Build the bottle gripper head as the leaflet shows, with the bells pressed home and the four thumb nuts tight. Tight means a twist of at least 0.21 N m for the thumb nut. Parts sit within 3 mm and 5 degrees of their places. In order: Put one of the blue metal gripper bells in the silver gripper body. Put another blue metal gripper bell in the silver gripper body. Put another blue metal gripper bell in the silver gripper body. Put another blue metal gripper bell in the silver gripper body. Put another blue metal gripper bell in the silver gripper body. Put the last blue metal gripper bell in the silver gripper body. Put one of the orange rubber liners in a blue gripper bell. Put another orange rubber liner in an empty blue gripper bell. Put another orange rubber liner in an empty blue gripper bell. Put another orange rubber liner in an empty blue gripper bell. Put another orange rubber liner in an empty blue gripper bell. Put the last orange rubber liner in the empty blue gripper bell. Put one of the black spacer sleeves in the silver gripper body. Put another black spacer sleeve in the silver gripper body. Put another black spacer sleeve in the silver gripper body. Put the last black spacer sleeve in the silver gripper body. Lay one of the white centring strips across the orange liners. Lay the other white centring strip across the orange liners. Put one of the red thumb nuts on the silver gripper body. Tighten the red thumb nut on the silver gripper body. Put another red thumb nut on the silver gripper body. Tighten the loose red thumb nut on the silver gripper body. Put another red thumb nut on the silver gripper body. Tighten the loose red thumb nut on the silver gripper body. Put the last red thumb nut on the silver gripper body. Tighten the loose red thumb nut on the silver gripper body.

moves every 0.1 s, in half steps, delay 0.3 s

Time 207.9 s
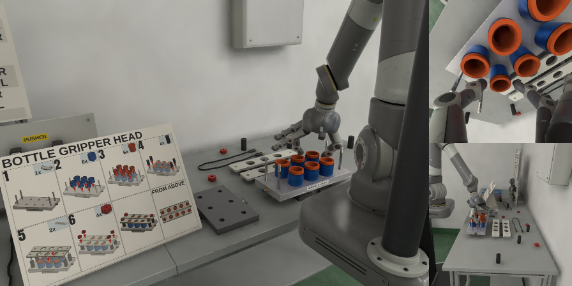C521 R581597497497595532405487529056t500460675i530624657m500539678r470624657e588464403

R512446517496508499500
R521456529493514499500t500503500m500497500
R531474539488520499500t500504500m500496500
R540488543486526499500t500504500m500496500
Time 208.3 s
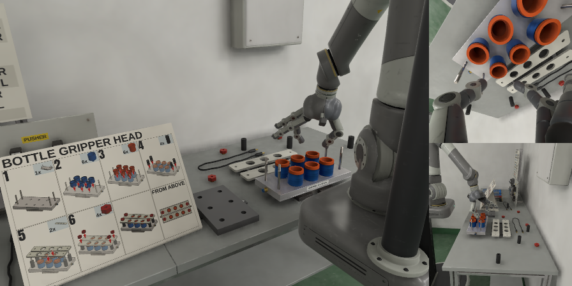C521 R582586498498595531406488531056t500460675i530625657m500539678r470624657e587464396

R544496547485530496500t500504500m500496500
R546498551486532495500t500500501m500499500
R548500555486532495500t500503500i500498502m500495500r500499501
R551502555486530495500i500501500m500498500r500500499
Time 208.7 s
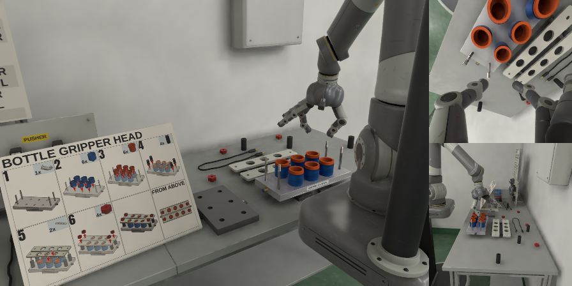C521 R590582507504598521413493549048t500463675i530625657m500535678r470624657e589464408

R553504556489530494500t500503499i500499501m500496499r500499500e523518578
R551504555491530493500t500501500i500500499m500500501r500501499
R556506556493530492500t500503500i500499501m500496500r500503498
R556510559496530495500t500506499i500498501m500491498r500500499
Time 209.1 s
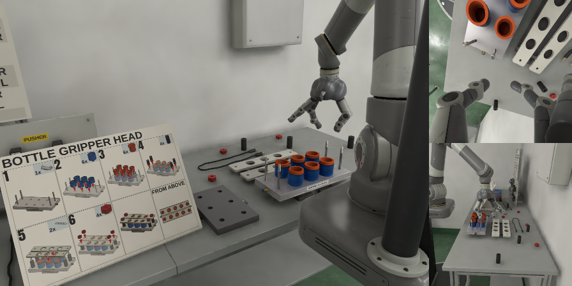C521 R601583519511599509428502569042t500466675i530625657m500531677r470621660e592467426

R561512562501530496500t500500501i500505496m500501500r500503497
R567516564504530498500i500503497
R567522570506530499500t500497501
R569526574506528499500i500501499
